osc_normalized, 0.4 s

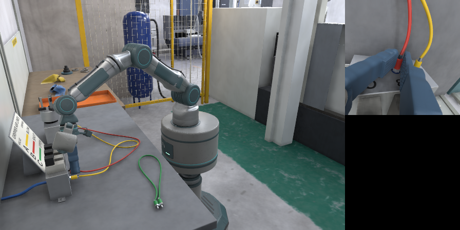R 691 279 52, 5 34 -94, 5 94 34, 10. Base. Camera 767 1196 618, -44 -81 -38, -88 48 -1

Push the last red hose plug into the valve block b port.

[0.016, -0.005, 0.002, -0.001, -0.001, 0.003, 0.44, 0.000, 0.000, 0.000]
